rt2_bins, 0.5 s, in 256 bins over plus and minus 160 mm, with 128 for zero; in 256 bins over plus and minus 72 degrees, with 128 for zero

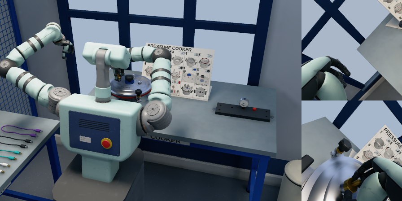R 500 104 1031, -1 1 -100, 99 -16 -1, 11, tips 14 24 90, 15 57 91, 5 37 57. L 474 381 1141, -1 0 -100, -100 0 1, 37, tips 13 -5 95, 13 -73 96, 6 -36 62. Base. Camera -1067 -563 1924, 82 25 -52, 29 -96 -1

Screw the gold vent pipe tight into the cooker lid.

0 128 128 128 128 128 105 210 127 122 130 127 133 129 128 128 129 128 128 128 128 128 128 137 128 128 128 128 128 128 128 128 128 128 128 128
